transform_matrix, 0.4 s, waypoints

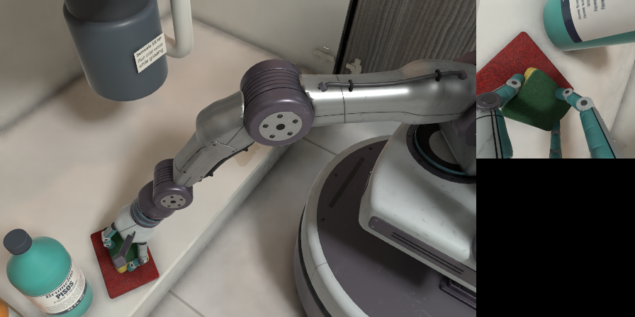R 498 384 47, 44 38 -81, 90 -21 38, 63, tips 0 -53 123, 6 3 124, -48 27 123. Camera 94 547 789, 35 -50 -79, -81 -58 1
matrix: 0.029 0.899 0.437 0.498 0.899 -0.215 0.382 0.384 0.437 0.382 -0.814 0.047; gripper: 0.063; thumb: 0.000 -0.053 0.123; index: 0.006 0.003 0.124; middle: -0.048 0.027 0.123

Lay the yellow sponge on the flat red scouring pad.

matrix: 0.030 0.898 0.438 0.498 0.899 -0.216 0.381 0.385 0.437 0.382 -0.814 0.050; gripper: 0.093; thumb: 0.000 -0.055 0.124; index: 0.059 0.034 0.118; middle: -0.048 0.027 0.124
